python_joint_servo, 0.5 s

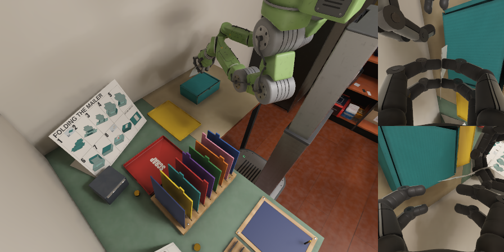R joints 8 18 38 29 82 -107 -66, 605 -81 941, 8 74 -67, 0 67 74, 45, tips 18 -31 130, 18 31 131, -18 30 130, -18 -31 131. L joints -27 -22 75 45 10 -75 40, 577 -1 966, 57 -10 -82, -81 14 -58, 0, tips 19 6 130, 18 -6 128, -18 -6 128, -18 6 129. Torso joints 812. Base. Camera -153 836 1680, 46 -47 -76, -72 -70 0
right.servo_j([0.147, 0.315, 0.659, 0.499, 1.436, -1.868, -1.147])
right.gripper.move(0.045)
right.move_thumb(0.018, -0.031, 0.130)
right.move_index(0.018, 0.031, 0.131)
right.move_middle(-0.018, 0.030, 0.130)
right.move_ring(-0.018, -0.031, 0.131)
left.servo_j([-0.470, -0.392, 1.309, 0.782, 0.174, -1.317, 0.698])
left.gripper.move(0.000)
left.move_thumb(0.019, 0.006, 0.130)
left.move_index(0.018, -0.006, 0.128)
left.move_middle(-0.018, -0.006, 0.128)
left.move_ring(-0.018, 0.006, 0.129)
torso.move(0.812)
base.move(0.000, 0.000, 0.000)

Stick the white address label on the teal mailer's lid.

right.servo_j([0.147, 0.311, 0.663, 0.501, 1.436, -1.869, -1.145])
right.gripper.move(0.046)
right.move_index(0.018, 0.031, 0.130)
right.move_middle(-0.018, 0.031, 0.130)
right.move_ring(-0.018, -0.031, 0.130)
left.servo_j([-0.470, -0.395, 1.311, 0.784, 0.174, -1.318, 0.698])
left.move_thumb(0.019, -0.008, 0.122)
left.move_index(0.018, 0.019, 0.102)
left.move_middle(-0.018, 0.019, 0.104)
left.move_ring(-0.018, -0.017, 0.112)
base.move(0.001, -0.001, -0.001)
